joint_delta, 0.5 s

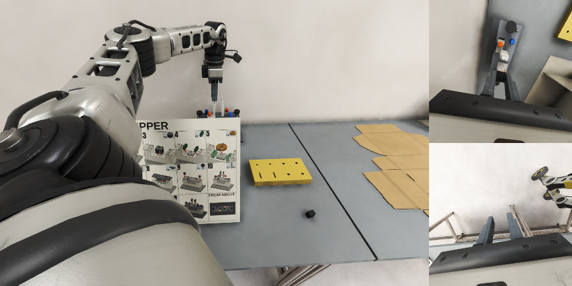R joints 106 67 -100 84 -84 96 -44, 460 -421 232, 0 0 -100, -88 48 0, 28. L joints 105 63 -109 53 -81 90 135, 473 559 199, -1 1 -100, -55 -84 0, 19. Torso joints 472. Base. Head 52 41. Camera 92 66 503, 46 59 -66, 79 -61 0

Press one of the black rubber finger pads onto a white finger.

L492502500502501492500481 B500500500 E499500
